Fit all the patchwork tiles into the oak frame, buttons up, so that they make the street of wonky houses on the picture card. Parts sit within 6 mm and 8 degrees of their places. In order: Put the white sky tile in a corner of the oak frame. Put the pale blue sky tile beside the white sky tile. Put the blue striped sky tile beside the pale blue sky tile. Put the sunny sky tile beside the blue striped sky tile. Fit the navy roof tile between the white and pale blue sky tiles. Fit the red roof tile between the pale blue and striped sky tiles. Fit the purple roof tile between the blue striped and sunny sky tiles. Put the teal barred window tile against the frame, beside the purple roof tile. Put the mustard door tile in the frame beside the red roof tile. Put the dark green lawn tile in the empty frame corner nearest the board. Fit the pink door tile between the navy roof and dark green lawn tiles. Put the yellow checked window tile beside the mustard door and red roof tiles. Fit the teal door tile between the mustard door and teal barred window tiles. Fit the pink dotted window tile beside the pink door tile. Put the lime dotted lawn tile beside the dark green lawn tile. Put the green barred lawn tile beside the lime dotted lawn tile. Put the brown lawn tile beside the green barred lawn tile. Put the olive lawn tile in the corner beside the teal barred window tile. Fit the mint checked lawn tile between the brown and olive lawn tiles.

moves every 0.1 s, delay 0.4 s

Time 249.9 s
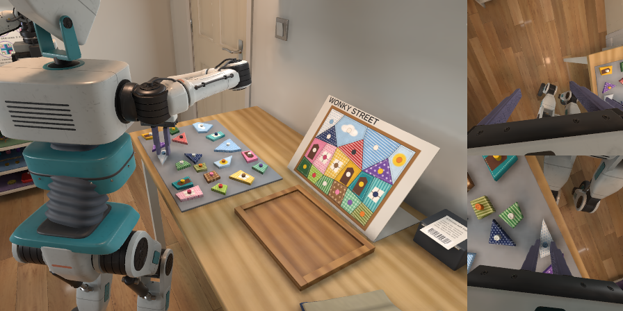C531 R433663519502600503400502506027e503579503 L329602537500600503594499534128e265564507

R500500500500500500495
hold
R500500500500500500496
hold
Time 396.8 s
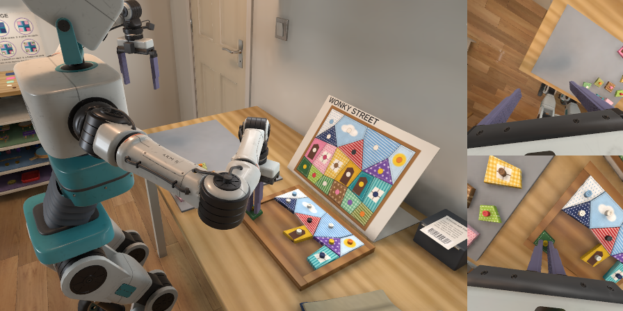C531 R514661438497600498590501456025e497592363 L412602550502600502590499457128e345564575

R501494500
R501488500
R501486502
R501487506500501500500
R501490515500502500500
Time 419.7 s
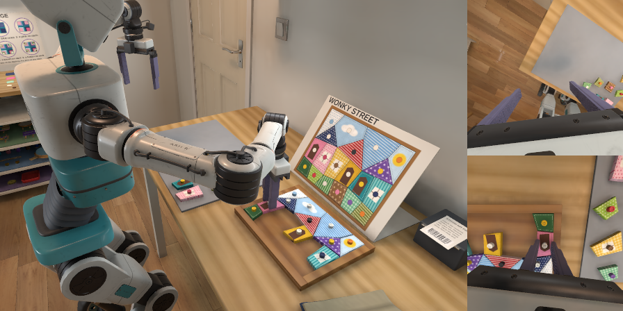C531 R528662441503600499459502591030e503587373 L412602550502600502590499457128e345564575

R501493500
R501486500
R500483502500502500500
R498485505500505500500
R495489510500509500500
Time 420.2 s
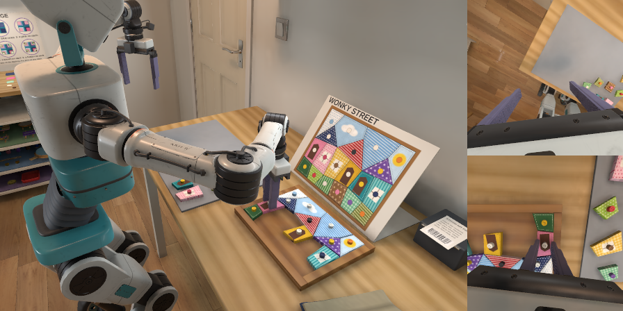C531 R528662441503600499459502591030e503587373 L412602550502600502590499457128e345564575

R492493515500512500500
R490497521500515500500e507497518
R488499526500516500500
R486500529500517500500
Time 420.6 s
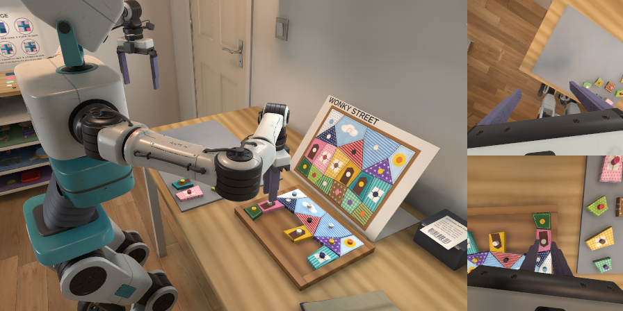C531 R527654443503600499466502594030e504585374 L412602550502600502590499457128e345564575

R485501531500517500500
R485501530500517500500
R485501529500517500500
R484500530501517500500
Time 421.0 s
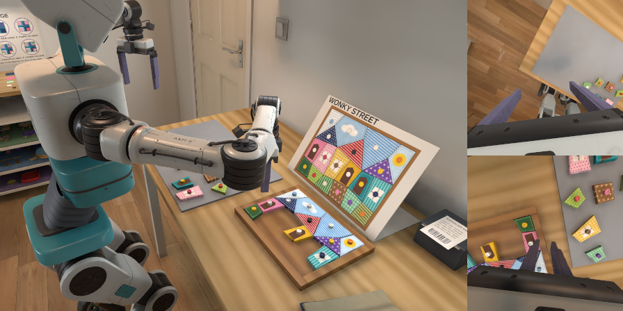C531 R521653454503600498489502599030e507585383 L412602550502600502590499457128e345564575

R484500531501517500500
R485500529500517500500
R488501525500516500500
R492503518501515500500
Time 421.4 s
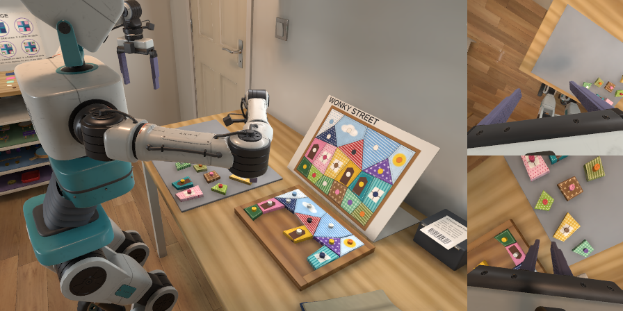C531 R513654468502600497516503599030e509586395 L412602550502600502590499457128e345564575

R495505511501513500500
R497509506500509500500
R499513503500505500500
R499516501
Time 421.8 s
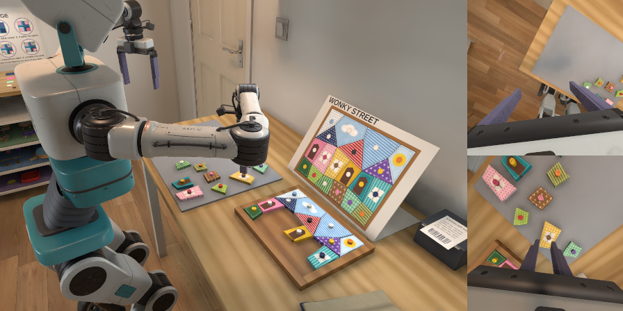C531 R507654479502600497539503592030e509587406 L412602550502600502590499457128e345564575

R498515499501501500500
R499511499
R501506500500500500500
R500503500
